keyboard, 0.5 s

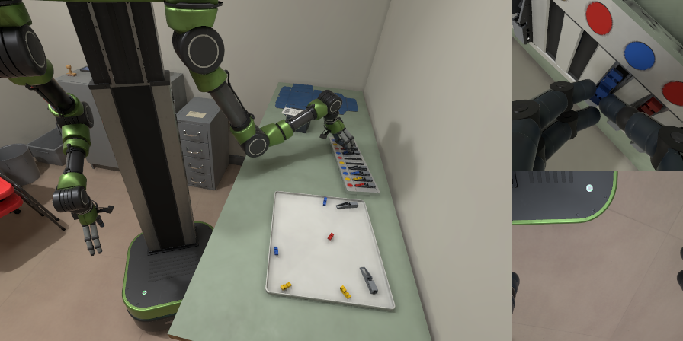R -565 824 621, 7 99 -13, 33 -15 -93, 126, tips 0 -75 146, 12 74 147, -12 74 147. L 424 610 960, 62 72 -31, -24 56 80, 0, tips 0 10 145, 12 -10 147, -12 -4 145. Base. Camera 1476, 2 62 79, 100 -3 0

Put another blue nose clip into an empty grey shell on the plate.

L> f2 s1 i8 q4 j2
